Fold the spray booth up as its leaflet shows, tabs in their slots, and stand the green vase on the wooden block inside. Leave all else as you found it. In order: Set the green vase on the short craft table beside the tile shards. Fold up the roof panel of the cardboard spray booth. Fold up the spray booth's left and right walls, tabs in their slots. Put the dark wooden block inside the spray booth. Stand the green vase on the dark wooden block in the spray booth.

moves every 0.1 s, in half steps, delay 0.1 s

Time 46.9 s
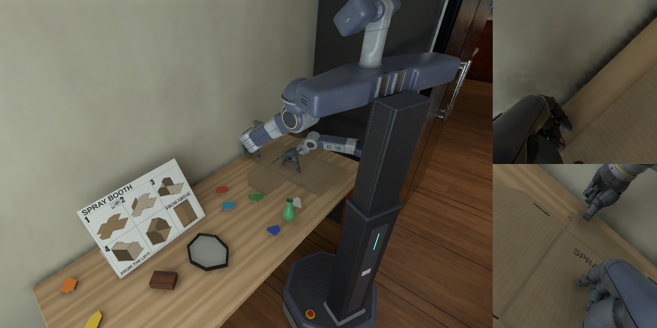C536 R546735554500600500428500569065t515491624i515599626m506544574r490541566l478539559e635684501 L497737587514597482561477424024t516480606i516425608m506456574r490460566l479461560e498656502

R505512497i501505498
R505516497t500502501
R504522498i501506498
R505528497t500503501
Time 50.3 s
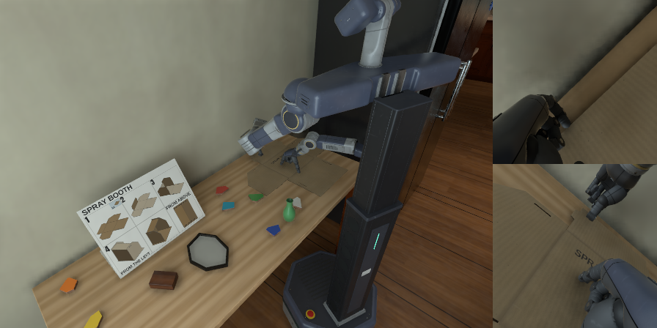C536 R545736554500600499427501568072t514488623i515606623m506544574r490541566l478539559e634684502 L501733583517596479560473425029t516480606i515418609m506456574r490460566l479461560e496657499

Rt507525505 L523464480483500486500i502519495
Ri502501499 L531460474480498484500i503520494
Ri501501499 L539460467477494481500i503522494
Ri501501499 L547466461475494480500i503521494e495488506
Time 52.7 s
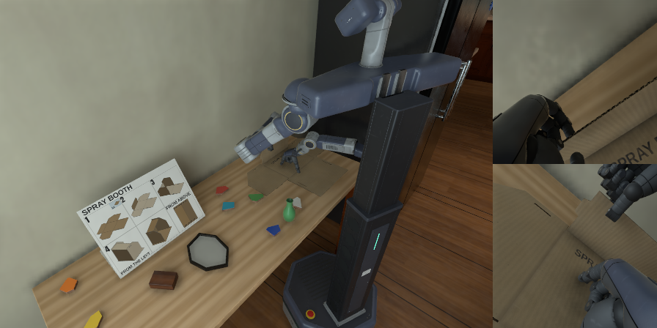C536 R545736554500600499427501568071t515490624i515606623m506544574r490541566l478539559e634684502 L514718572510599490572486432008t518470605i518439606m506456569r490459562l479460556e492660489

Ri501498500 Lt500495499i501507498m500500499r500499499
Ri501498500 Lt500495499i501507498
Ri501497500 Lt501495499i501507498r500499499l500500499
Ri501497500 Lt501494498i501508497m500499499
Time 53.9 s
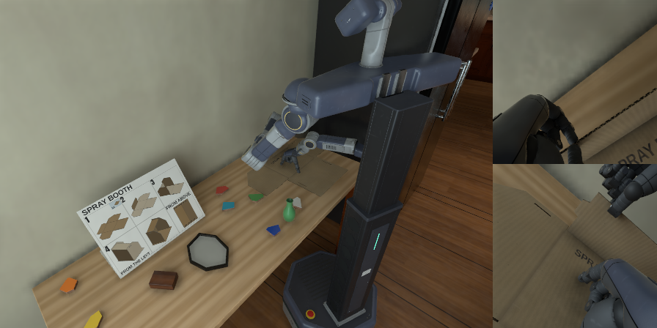C536 R545736554500600499427501568070t515490624i515606623m506544574r490541566l478539559e634684502 L514718572510599491572486431000t518462605i519447607m506456566r490458559l479459553e499667485

Ri501497500 Lt502488493i503514491m500500499r500499499e551534487
Ri501497500 Le550528492
Ri500496500 Lt502487492i503515490m500500499r500500499l500499499e549524493
Le548522495
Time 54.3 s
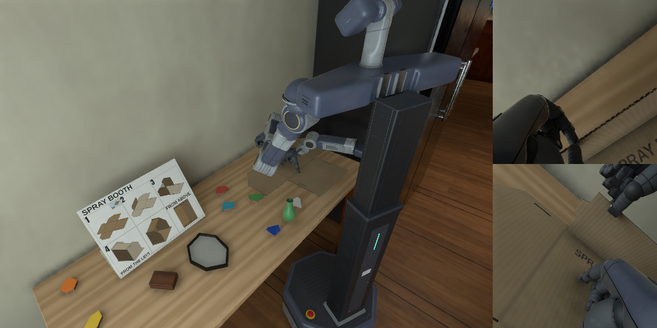C536 R545736554500600499427501568070t515490624i515606623m506544574r490541566l478539559e634684502 L514718572510599491571486431000t518462605i519447608m506456565r490458558l478459553e510674483

Lt502486491i503516489m500499499r500499498e547518496
Rt508526504 Le545514498
Lt502485491i503517488m500500499l500500499e542512498
Le540510498
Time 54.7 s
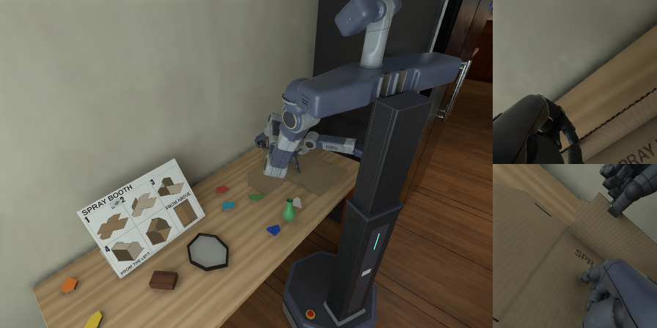C536 R545736554500600499427501568070t515490624i515606623m506544574r490541566l478539559e634684502 L514718572510599491571487431000t518462605i519447608m506455564r490457557l478458552e520678482

Le536508500
Ri501496501
hold
Ri501496501
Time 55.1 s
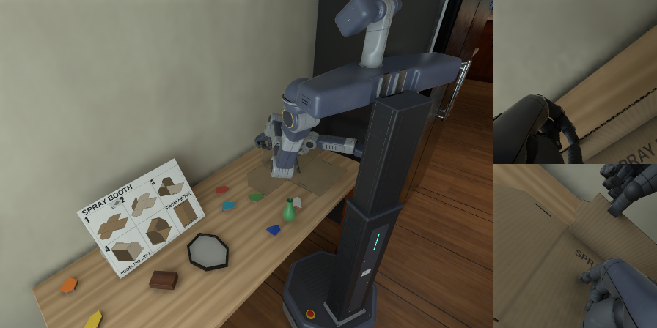C536 R545736554500600499427501568070t515489623i515606624m506544574r490541566l478539559e634684502 L514718572510599491572487431000t518462605i519447608m506455563r490457556l478458551e526679482

Ri501496501
Rt507525504
hold
R511544496
R510544498 L499506504 B499499502
R508544499500504497500 L498506506 B497497504
R507544501 L499504507498502499500 B496496505
R507544503500504497500 L498504509 B496495506
R506544505500506497500i502497500 L496506512498502499500 B495494507
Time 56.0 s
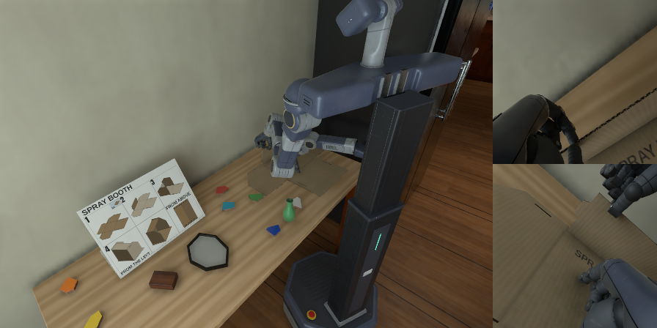C536 R545736554500600499427500568070t514489623i514605624m506544574r490541566l478539559e634684502 L514718572510599491572487432000t518462605i519447608m506455563r490457556l478458551e527679482

R505544507500506497500t507525504 L496506515497504500500 B494493508
R505544507498506499500 L498506516497504500500 B494493509
R504544508498508499500 L496506517498504499500 B493492510
R501544511500508497500t507524504 L494506521498504499500 B492491511
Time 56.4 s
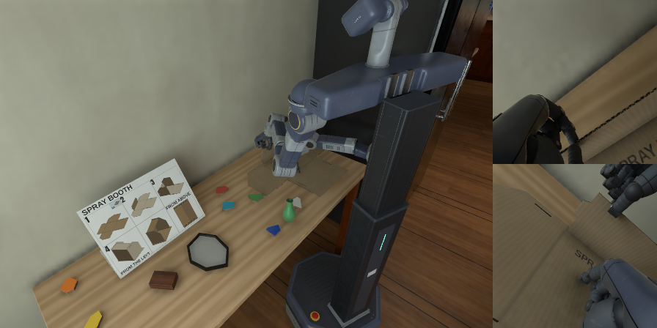C536 R545736554500600499427500568070t515489623i515605624m506544574r490541566l478539559e634684503 L514718572509599491572487432000t518462605i519447608m506455563r490457556l478458551e529678482

R501544511500506497500i502497500 L495506522498506499500 B491490512
R501544511500508497500i502497500 L495506522498506499500 B491489512
R500544513500508497500i502497500 L494506523498506499500 B490489513
R502544514500508497500t508523504i502497500 L494506526498506499500 B490489514
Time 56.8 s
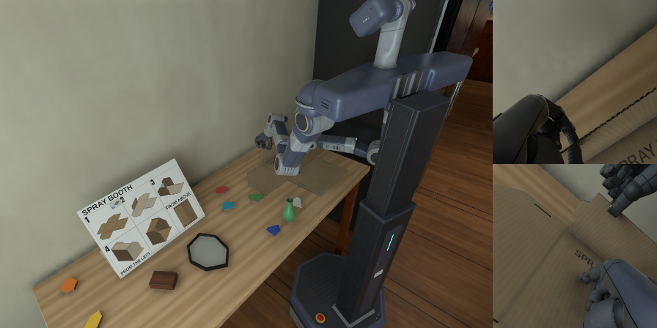C536 R545736554500600499427500569071t514489623i515605624m506544574r490541566l478539559e635683505 L514718572509599491571487431000t518462605i519447608m506455563r490457556l478458551e532676481

R502544514500508497500i502497500 L494506526498506499500 B490488514
R499544514500508497500i502497500 L493506525498506499500 B489488514
R500544516500508497500t508522504i502497500 L493506528498506499500 B489488515
R500544516500508497500i502498500 L494506526498506499500 B489487515
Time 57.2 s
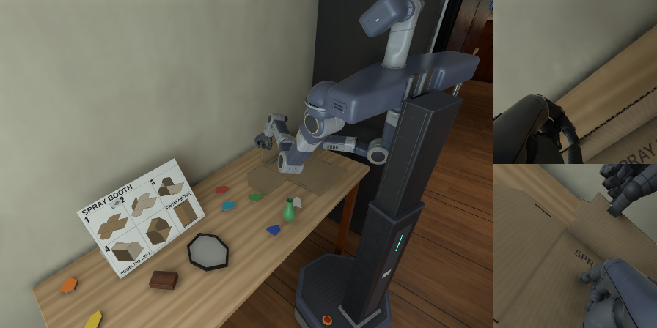C536 R545736554500600499427500569071t514489623i515605624m506544574r490541566l478539559e636683506 L514718572510599491571487431000t518462605i519447608m506455563r490457556l478458551e536673481

R499544514500508497500t508521504 L493506528498506499500 B489487515
R502544514500508497500 L494506526498506499500 B489488515
R502544514500508497500i501498500 L494506526500506500500 B490488515
R500544513500508497500t508520504 L494506526498504499500 B490488514
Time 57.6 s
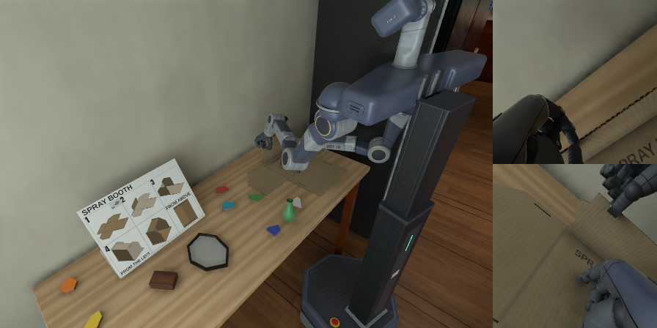C536 R545736554500600499427501569070t514489623i515605624m506544574r490541566l478539559e636682507 L514718572510599491571487431000t518462605i519447608m506455563r490457556l478458551e540670481

R501544511500508497500 L493506525498504499500 B490488514
R503544512500508497500 L496506525498506499500 B490489513
R504544511500508497500i502498500 L495506522498506499500 B491490513
R505544509500508497500t508519504 L497506520498504499500 B492490512
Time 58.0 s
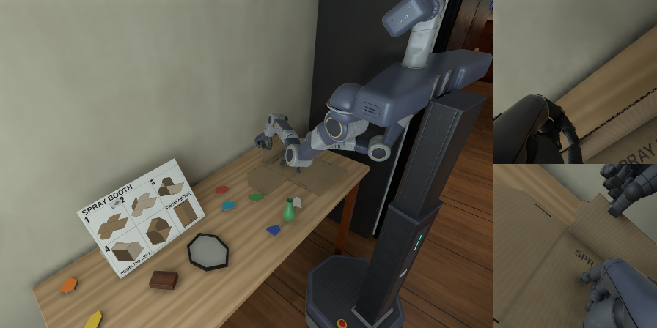C536 R545736554500600499427501569070t514489623i515605624m506544574r490541566l478539559e637680509 L514718572509599491571487431000t518462605i519447608m506455563r490457556l478458551e544666482

R504544508i502498500 L495506519498504499500 B492491511
R505544507500506497500 L496506517498504499500 B492492510
R506544505500506497500t509519504i502498500 L498506516500504500500 B493493509
R507544503500506497500 L497506513498504499500 B494493508
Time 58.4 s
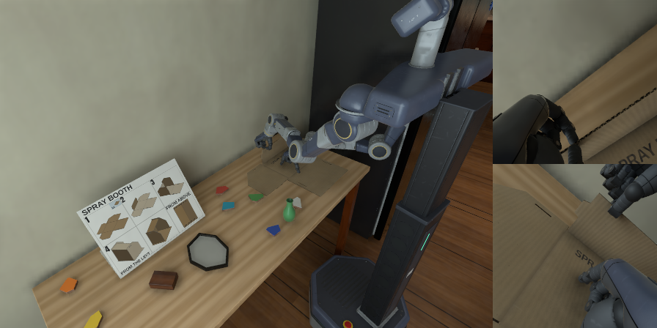C536 R545736554500600499427500569070t514489623i515605624m506544574r490541566l478539559e637679510 L514718572510599491571487431000t518462605i519447608m506455563r490457556l478458551e548662483

R509544502 L497506510t503485491m500499499 B495494507
R510544500500504497500 L498506509498502499500 B496495506
R511544499500504497500 L501506506 B497497504
R511544496500504497500 L500506503 B498498503
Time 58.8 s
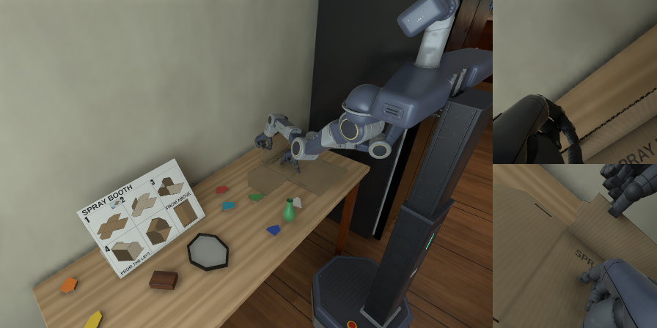C536 R545736554500600499427501568070t514489623i515606624m506544574r490541566l478539559e638678511 L514718572510599491571487431000t518462605i519447608m506455563r490457556l478458551e550659484

R512544494
Rt510519504 L500506500
R513546493
Ri503498500
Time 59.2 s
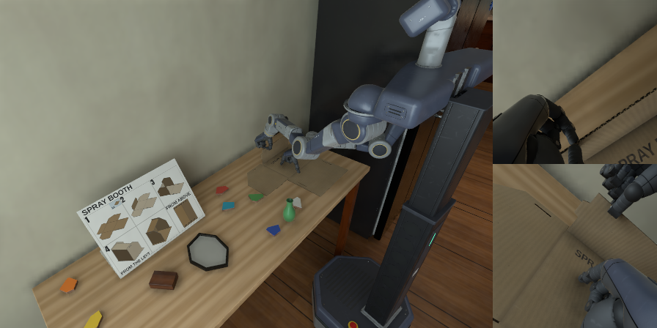C536 R545736554500600499427501569070t514489623i515606624m506544574r490541566l478539559e638678511 L514718572509599491572487431000t518462605i519447608m506454562r490457556l478458551e550659484

R513548493i503498500
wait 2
L499504502500500500500
Rt511520504 L500508500
L501514498
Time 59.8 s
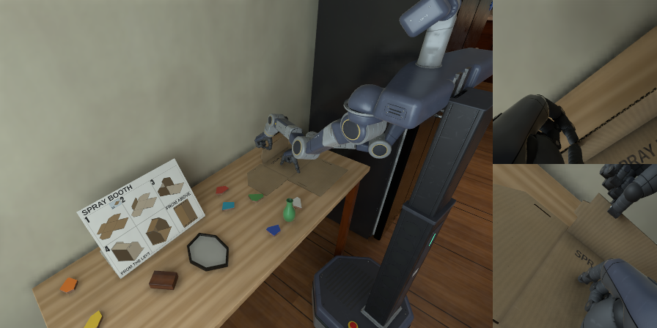C536 R545736554500600499427500569071t514489623i515605624m506544574r490541566l478539559e637678511 L514718572509599492571488431000t518462605i519447608m506454562r490457556l478458551e550659484

Rt511521504i503498500 L501520498
Ri503498500 L502526497
Ri502498500 L504532495
Ri502498500 L505536494
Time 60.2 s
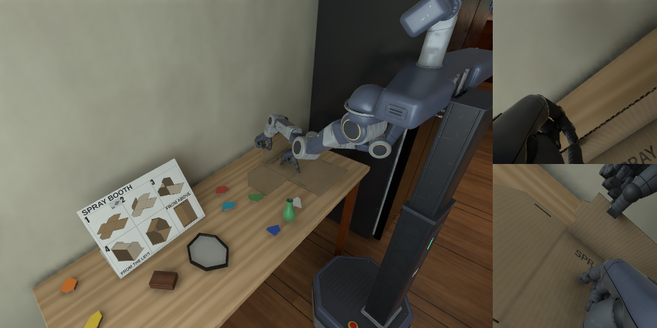C536 R545736554500600499427500569070t514489623i515605624m506544574r490541566l478539559e637678511 L513718573508599493572489431000t518462604i520448607m506454562r490457556l478458551e551659484

R512550492i502498500 L505540494t502484491i503515490
L505542494
Rt512520504
Rt512519504i503498500
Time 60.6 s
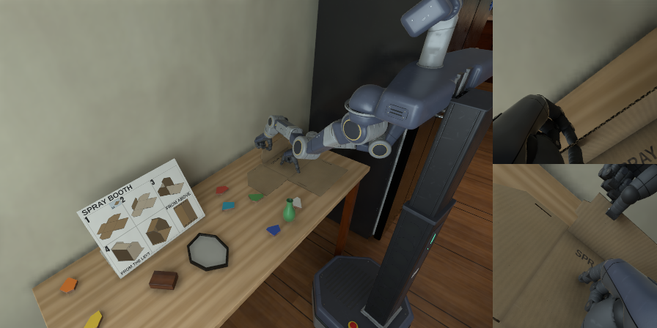C536 R545736554500600499427501569070t514490624i515606623m506544574r490541566l478539559e637678511 L513719573508599493572490431000t518463604i520448604m506454562r490457556l478458551e551658484

Li503514494
hold
R511544493i503497501 L506538492
R509522495 L506542492
R507498498t512519503 L506544492
R505468507500504500500t511516503i501496501
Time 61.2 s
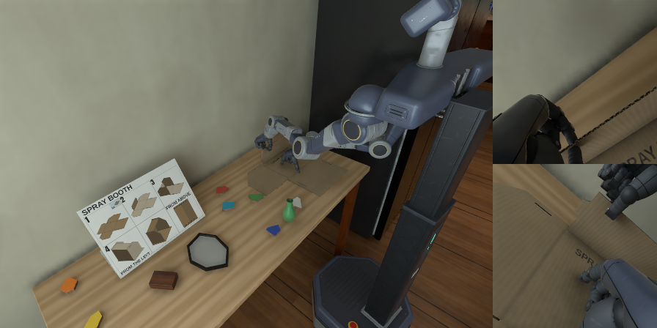C536 R546736554501600499427502569067t516493625i516607623m506544574r490541566l478539559e637678511 L513720573509599494571489431000t518463604i520448605m506454562r490457556l478458551e551659484

R508450519500510500500t505508501i500500499 L507536488
R521458532497522500500t494491499i498502499 L510538485
R533478542496530502500t490491497i498498499 L511540483
R540494552494534501500t490491497i498498499
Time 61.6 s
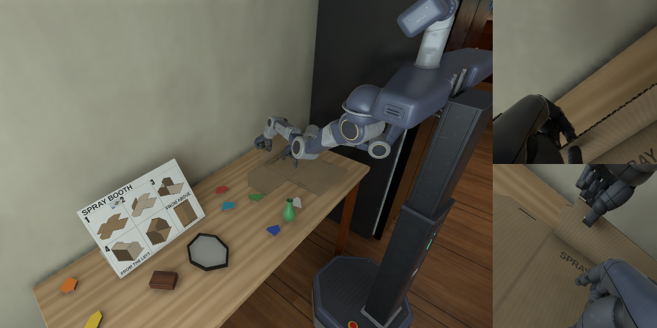C536 R548728557501600497433503575050t525506627i517599626m506544574r490541566l478539559e638678511 L513721574509599493571489431000t518463604i520448605m506454562r490457556l478458551e551659484

R542502557496534499500i499500499 L510540485
R542504557496534499500t498500499 L510542485
R542504557494534498500t499504500i500498499 L510542485
R542502557494532498500t500502500i500502499 L510542485
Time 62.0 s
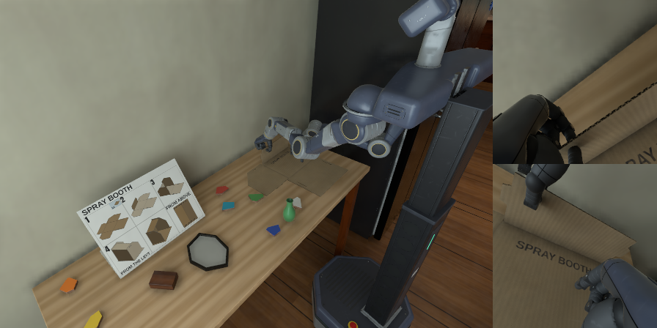C536 R557727569500600493455506589056t515498624i515593627m506544574r490541566l478539559e638678512 L513721574509599494571489431000t518463604i520448605m506454561r490457556l478458551e551659484

R542502557496532499500t500509501i500499500m500500498r500500499l501500499 L510544485
R542500557496534499500t500503500i500507498m499500500r500500501l501500500
R542498557496534499500t500503497i500501497m500500501
R542500557494534501500t500501495m500500501r500500501 L510544485
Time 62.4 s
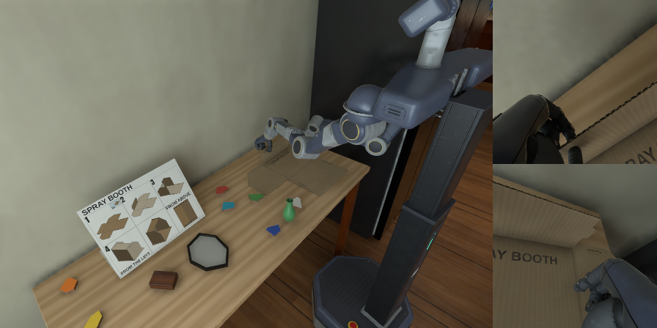C536 R566727581498599489478510597046t515505625i515589628m506544573r490540565l479539559e637677515 L513722573509599494571489431000t518464604i520449605m506454560r490457556l478458551e551658484

R542502557493534499500t500503492
R542502559494534498500t500503493i500495491
R542502559496532499500t500505492
R543502558496532499500t500504494i500496492
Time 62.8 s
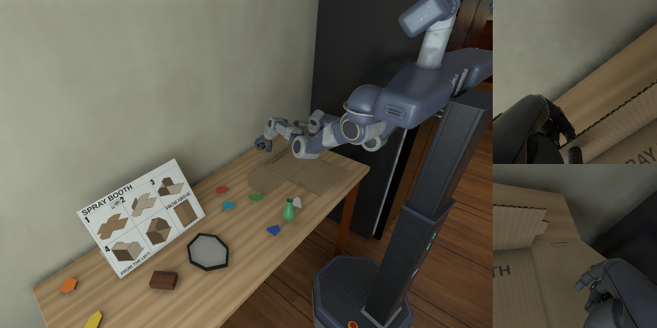C536 R575727593496599485504515599043t515508617i515588624m506544574r490540566l479539559e633675520 L513722574509599494571489431000t518464604i520449605m506454560r490457556l478458551e551658484

R545502556496534499500t500505492i500496492
R545502556496534499500i500496493
R543500555496532499500t500505496i500495493
R543500555494534498500t500502499i500497497
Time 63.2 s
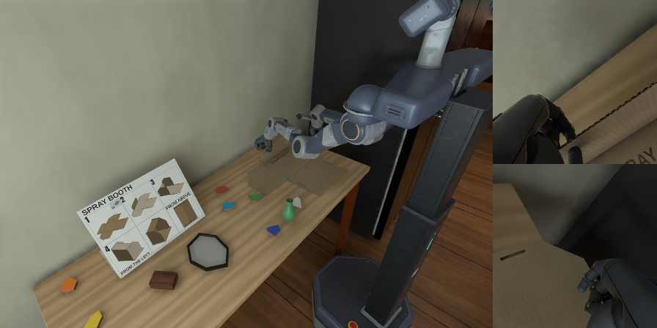C536 R585727606492598483529518594033t516514608i515581612m506544574r490540566l479539559e630671527 L513722574509599494571489431000t518464604i520449605m506454560r490457556l478458551e551658484

R540504552494534498500t500505499i500495500m500500499r500500499l500500499
R535508549496532499500t501502499i501496499m500500501l500501500
R530516539497526500500t501505499i501496499m500500499
R518530525498514499500t501499500i500503499m500500501l500500501
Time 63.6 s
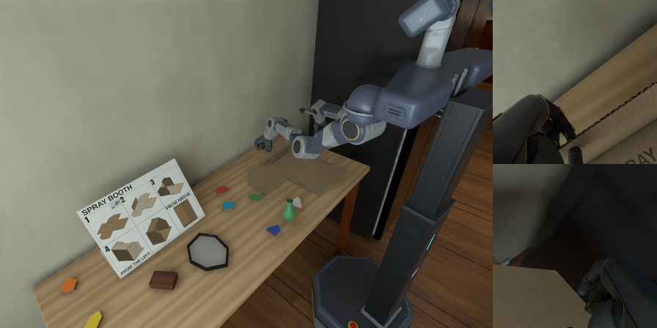C536 R594727617488598482552522583026t516518607i516576609m506544574r490540566l479539559e628664537 L513722574509599494571489431000t518464604i520449605m506454560r490457556l478458551e551658484

R508540512t500499500i500500499r500500501
R502540504500500500500t500499500
R499532502
R499518502
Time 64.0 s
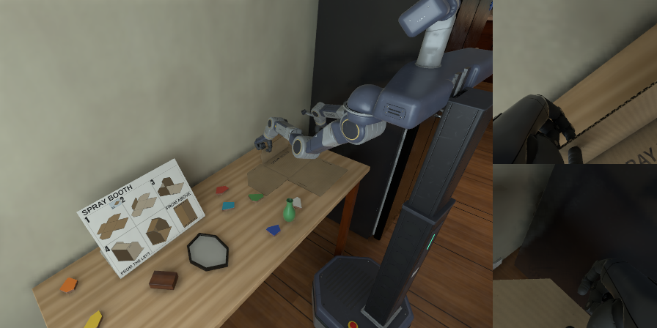C536 R596735620487597482557523579026t516519607i516575608m506544575r490540566l479539560e628660543 L513722574509599494571489431000t518464604i520449605m506454560r490457556l478458551e551658484

hold
hold
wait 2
R499502502
R498504503
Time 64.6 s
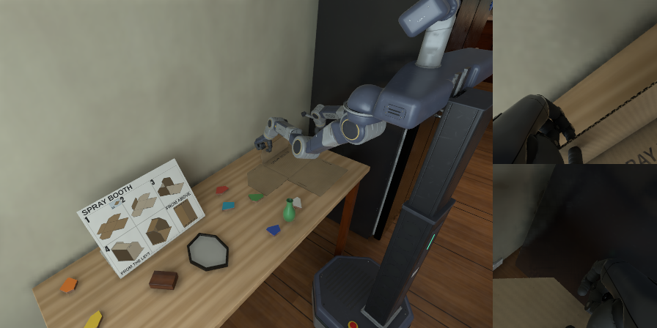C536 R596737620487597482557523579025t516519606i516575607m506544575r490540566l479539560e628660544 L513722574509599494571489431000t518464604i520449605m506454560r490457556l478458551e551658484

hold
hold
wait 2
R498508499
R497512500
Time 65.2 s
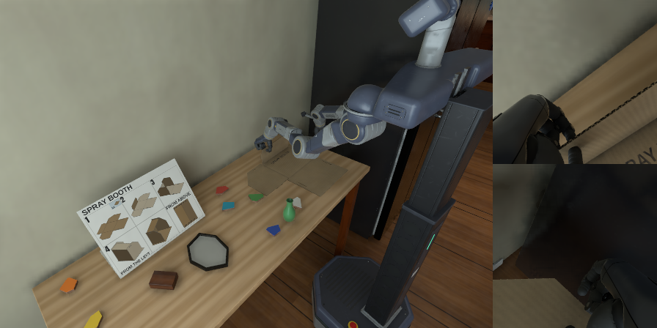C536 R596737620487597482557522579025t516519606i516575607m506544575r490540566l479539560e628659544 L513722574509599494571489431000t518464604i520449605m506454560r490457556l478458551e551658484

R496510499
R494504495
R492502494
R492502494
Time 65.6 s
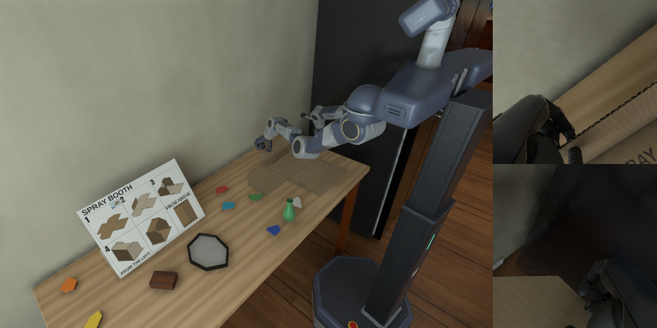C536 R595739620487597482557522579025t516519606i516575607m506544575r490540566l479539560e628658545 L513722574509599494571489431000t518464604i520449605m506454560r490457556l478458551e551658484

R492502494
R492502491
R492504491i500497500
R490504490i501495500
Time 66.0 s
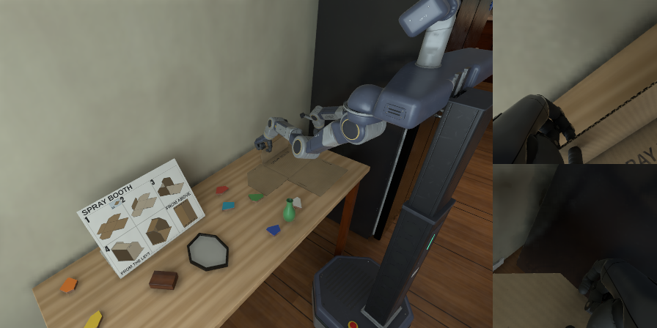C536 R594738619487598482557522579027t516519606i516578608m506544575r490540566l479539560e627659544 L513722574508599493571489431000t518464604i520449605m506454560r490457556l478458551e551658484

R500502500i501493500
hold
Ri501492499
R497504498i501493499
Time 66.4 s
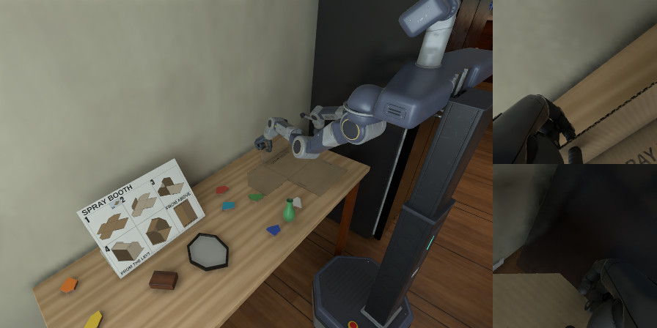C536 R595738619487598482557522579027t516519606i516577608m506544575r490540566l479539560e627659544 L513722574509599494571489431000t518464604i520449605m506454560r490457556l478458551e551658484

hold
Ri501493498
R495502496i501493498
R494496495495500503500i501492498
R495488493491500505500
R492480494489500507500
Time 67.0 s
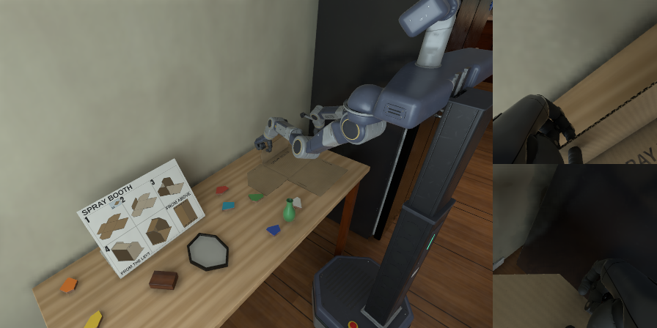C536 R595738619486597481557524579026t516519606i516576608m506544575r490540566l479539560e628659544 L513722574509599493571489431000t518464604i520449605m506454560r490457556l478458551e551658484

R492474494485498509500
R491464493482498513500i502491497
R489452491479498517500i502490497
R487442487475500521500
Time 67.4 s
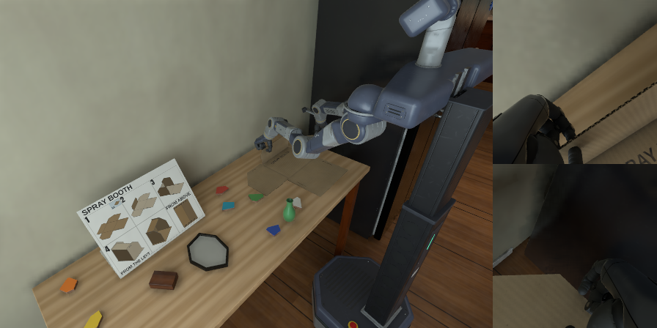C536 R594731619479594472555535576026t516519606i516576608m506544575r490540566l479539560e627658545 L513722574509599493571489431000t518464604i520449605m506454560r490457556l478458551e551658484

R483432483476500524500
R476428478474500526500
R471428472473500527500i500495500
R468432467475498528500
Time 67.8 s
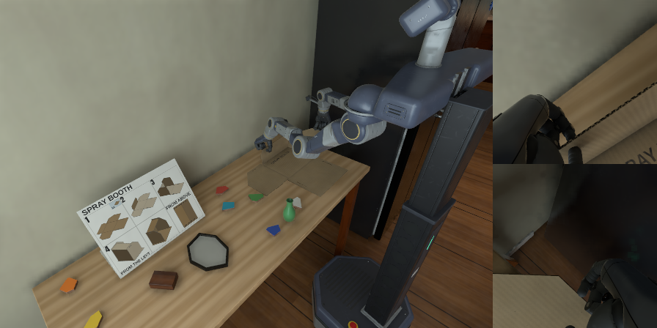C536 R592716616464583457548556568023t516519606i517570605m506544575r490540566l479539560e626656546 L513722574509599493571489431000t518464604i520449605m506454560r490457556l478458551e551658484

R466438465477498525500i500500502
R465444464477500522500i499502502
R465450464478500518500i499503502
R465460467480500515500i499503501
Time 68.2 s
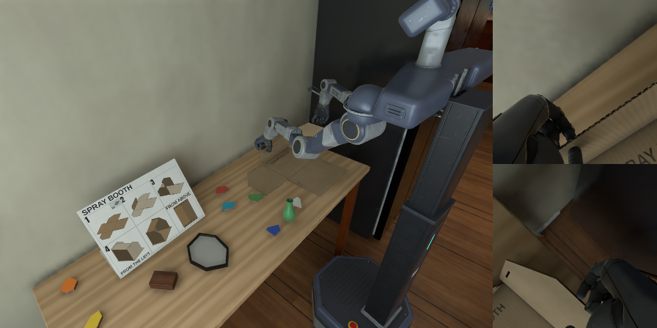C536 R584701608450566444535575557023t516519607i517569607m506544575r490540566l479539560e624653546 L513722574509599494571489431000t518464604i520449605m506454560r490457556l478458551e551658484

R468470472483500512500i499503500
R472480475484500510500
R473486476
R473494476503500500500i500501500
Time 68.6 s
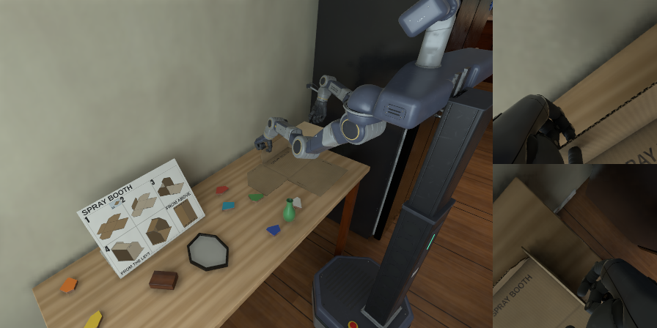C536 R577694601444553437528584546025t516519607i516574608m506544575r490540566l479539560e621651546 L513722574509599494571489431000t518464604i520449605m506454560r490457556l478458551e551658484

R475502477512502492500
R478504480517502485500
R483504486514502488500
R492504494508500493500
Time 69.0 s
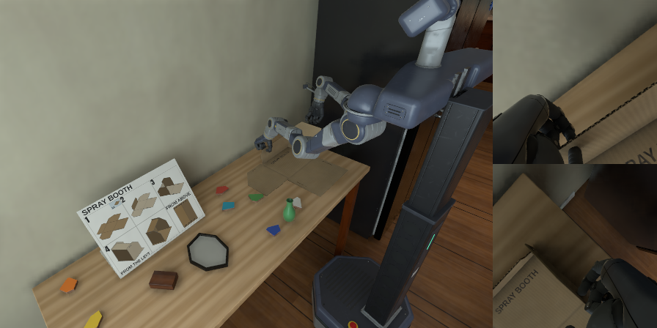C536 R572693596446560441532579552025t517519606i516575608m506544575r490540566l479539560e618654540 L513722574509599494571489431000t518464604i520449605m506454560r490457556l478458551e551658484

hold
hold
R499500502
hold
hold
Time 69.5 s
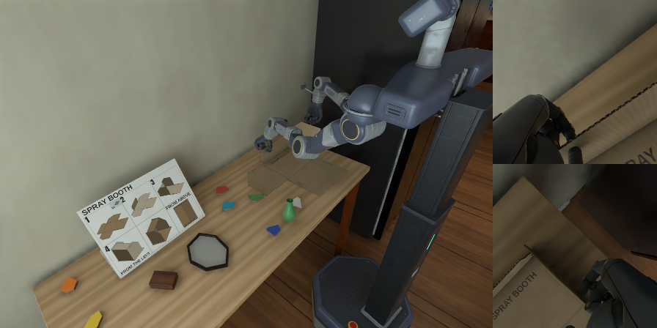C536 R571693595448564443535576554026t517519606i516575608m506544575r490540566l479539560e617655538 L513722574509599494571489431000t518464604i520449605m506454560r490457556l478458551e551658484

R499502502i500499500
Ri500499499
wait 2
R499502494505502497500i500499500
R500502487512502492500
R500502487
R499502494502500497500i500499500
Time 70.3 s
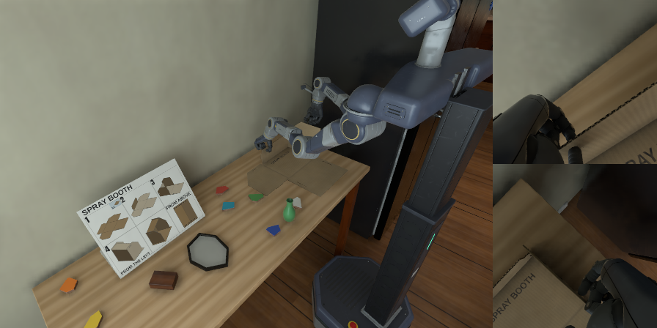C536 R571694594449568447537573557025t517519606i516575607m506544575r490540566l479539560e617657535 L513722574509599493571489431000t518464604i520449605m506454560r490457556l478458551e551658484

hold
hold
hold
R499502494504500495500
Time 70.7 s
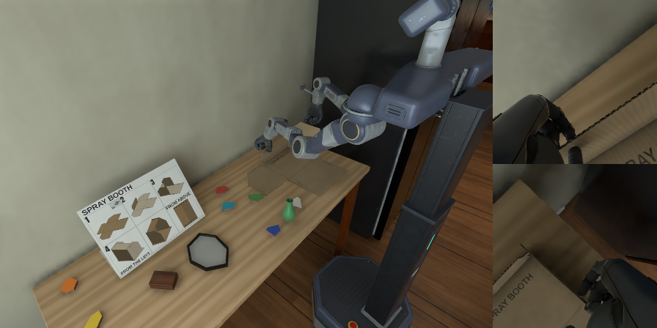C536 R572694593450569448538572558025t517519606i516574607m506544575r490540566l479539560e617657534 L513722574509599494571489431000t518464604i520449605m506454560r490457556l478458551e551658484

R500502484510502490500t500502500
R507504469520502485500t500503499i500497499m500500499r500500499l500500499
R512506459526502480500t500504499i501496499m500500497r500500497l500500498
R518506458526502477500
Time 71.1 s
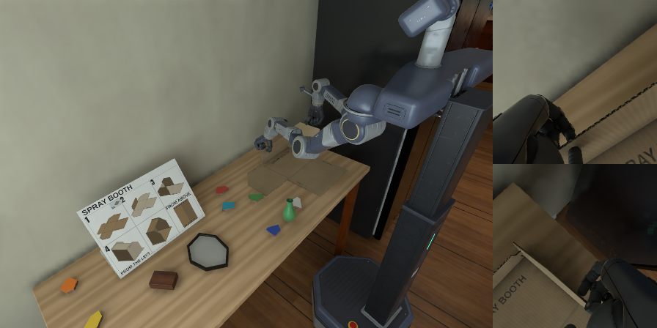C536 R573695589456579456545561565023t517521606i517573607m506544574r490540566l479539559e618661529 L513722574509599493571489431000t518464604i520449605m506454560r490457556l478458551e551658484

R519508464526504477500i500497500m500500497r500500497l500501498e517532450
R518510471526504477500t500502500i500497500
R516510480525502479500t500502500l500500499
R509510492523502480500t500503500i500497500m500500499
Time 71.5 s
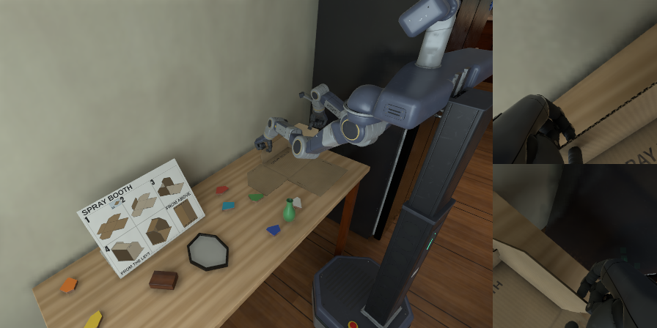C536 R578696582470592475555538574018t516524606i517570607m506544571r490540563l478540557e622669518 L513722574509599494571489431000t518464604i520449605m506454560r490457556l478458551e551658484

R503510500521502483500t501504499i501496499m500500498r499501499l501500499
R500508503t501504499i501495499
R500508503502500497500t501504499i501495499r500501499l500501499
R499506502t500504499i500495499r500500499l500500499
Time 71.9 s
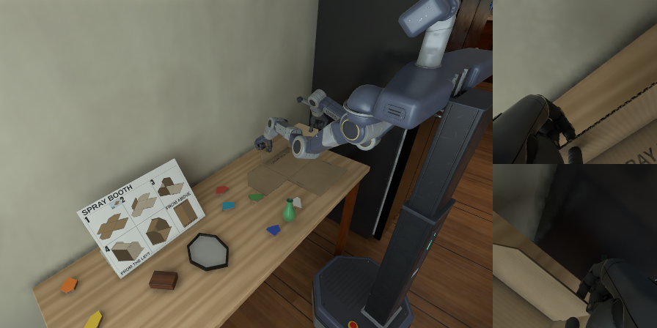C536 R579698582478597487559524577011t517528605i518565606m506544569r490541562l479540556e625671515 L513722574509599494571489431000t518464604i520449605m506454560r490457556l478458551e551658485

R499504502t500505499i500495499m500500499l500500499
Rt501505499i501495499r500500499
Rt501506499i501495499
Rt501506499i501494499m500500499l500500499
